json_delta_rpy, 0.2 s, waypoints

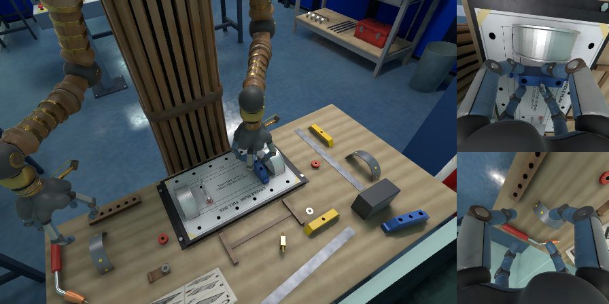R 296 -522 153, 0 0 -100, 98 -18 0, 95, tips 0 -57 179, 57 0 178, 0 58 178, -57 0 179. L 324 106 71, 1 2 -100, 65 76 2, 55, tips 0 38 178, 38 0 179, -1 -36 178, -36 -1 178. Base. Camera 839 -231 813, -60 28 -75, 48 87 -6

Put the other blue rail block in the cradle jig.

{"right": {"position": {"x": 0.0, "y": 0.1, "z": 0.0}, "index": {"index_x": -0.1, "index_y": 0.1, "index_z": 0.1}, "middle": {"middle_x": -0.1, "middle_y": 0.4, "middle_z": 0.2}, "ring": {"ring_x": 0.3, "ring_y": 0.1, "ring_z": -0.2}}, "left": {"position": {"x": 0.0, "y": 0.3, "z": 19.6}, "thumb": {"thumb_x": 0.0, "thumb_y": -0.3, "thumb_z": -0.3}, "index": {"index_x": 0.0, "index_y": -0.1, "index_z": -0.3}, "middle": {"middle_x": 0.1, "middle_y": -0.8, "middle_z": -0.1}, "ring": {"ring_x": -0.6, "ring_y": 1.2, "ring_z": 0.9}}}
